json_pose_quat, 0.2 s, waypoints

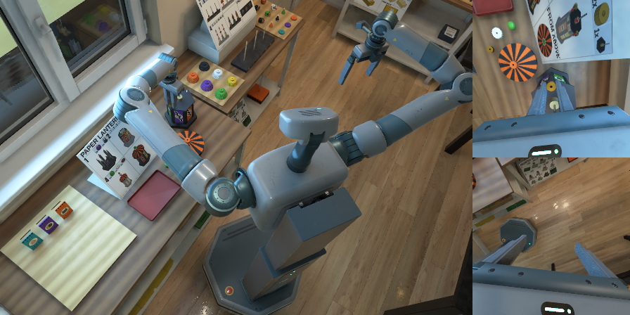R 361 -484 475, 0 0 -100, 0 -100 0, 128. L 718 198 178, 0 0 -100, 85 53 0, 23. Base. Camera -291 456 1490, 42 -28 -87, -41 -91 9
{"right": {"position": [0.361, -0.484, 0.475], "rotation": [0.001, -1.000, 0.000, 0.001], "gripper": 0.128}, "left": {"position": [0.718, 0.198, 0.178], "rotation": [0.001, -0.485, -0.875, 0.001], "gripper": 0.023}, "base": [0.000, 0.000, 0.000]}

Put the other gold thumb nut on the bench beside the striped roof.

{"right": {"position": [0.360, -0.484, 0.475]}, "left": {"position": [0.709, 0.194, 0.191], "rotation": [0.002, -0.515, -0.857, 0.000], "gripper": 0.000}}
